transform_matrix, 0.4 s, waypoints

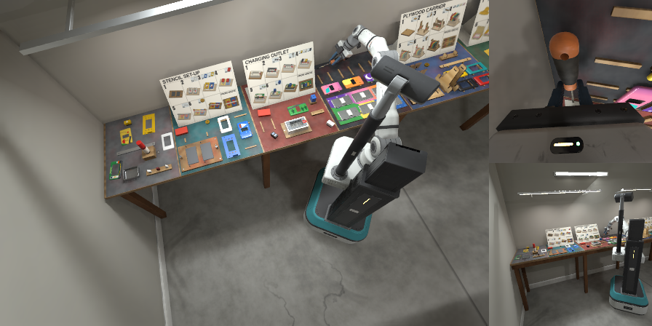R 652 392 42, -19 46 -87, -69 -69 -21, 25. Base. Camera -715 314 1226, 36 25 -90, 40 -91 -9
matrix: 0.700 -0.687 -0.194 0.652 -0.555 -0.694 0.458 0.392 -0.449 -0.213 -0.868 0.042; gripper: 0.025
base: 0.000 0.000 0.000

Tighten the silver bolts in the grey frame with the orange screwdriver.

matrix: 0.701 -0.686 -0.192 0.652 -0.555 -0.695 0.457 0.392 -0.448 -0.214 -0.868 0.016; gripper: 0.000
